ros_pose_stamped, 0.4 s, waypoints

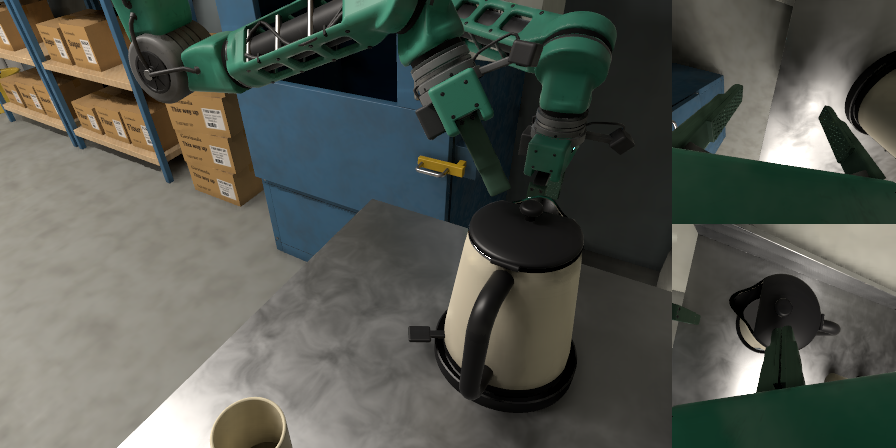R 471 -229 1125, 58 -16 -80, 36 -83 43, 0. L 476 -21 974, 0 0 -100, 0 -100 0, 104. Camera 593 -677 1442, -50 62 -61, 82 57 -9
right_pose: {position: {x: 0.4714, y: -0.2292, z: 1.1250}, orientation: {x: 0.916, y: 0.247, z: 0.273, w: 0.159}}
right_gripper: {position: 0.0000}
left_pose: {position: {x: 0.4755, y: -0.0207, z: 0.9736}, orientation: {x: -1.000, y: 0.001, z: 0.001, w: 0.001}}
left_gripper: {position: 0.1040}

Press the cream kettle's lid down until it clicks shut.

right_pose: {position: {x: 0.4686, y: -0.2206, z: 1.0948}, orientation: {x: 0.916, y: 0.247, z: 0.274, w: 0.157}}
right_gripper: {position: 0.0012}
left_pose: {position: {x: 0.4756, y: -0.0209, z: 0.9737}, orientation: {x: -1.000, y: 0.001, z: 0.001, w: 0.000}}
